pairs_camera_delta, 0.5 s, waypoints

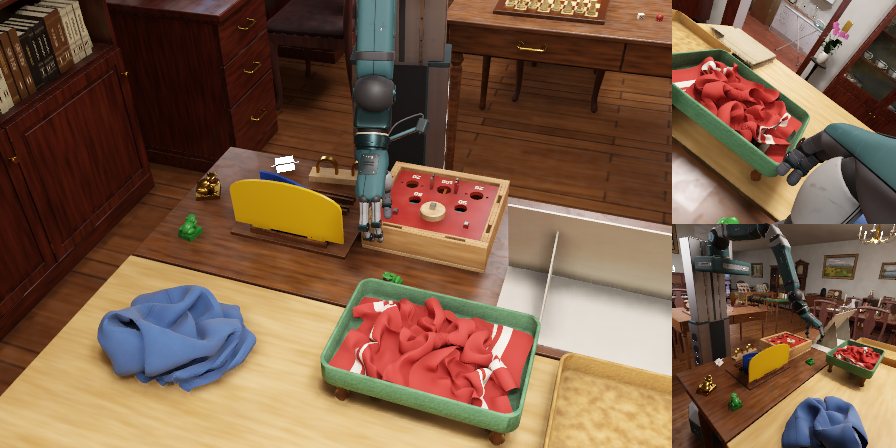R 84 -1 1296, 19 80 57, -34 60 -72, 53, tips 15 13 124, 21 81 125, 4 81 125. Base. Camera 972, -5 -78 -62

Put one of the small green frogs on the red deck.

position x=+19 y=+86 z=+71 rotation rx=-0.3 ry=-0.7 rz=-0.7 grip=+1 thumb thumb_x=+0 thumb_y=+0 thumb_z=+0 index index_x=+0 index_y=+0 index_z=+0 middle middle_x=+0 middle_y=+0 middle_z=+0 | base forward=+0 left=+0 turn_left=+0.0
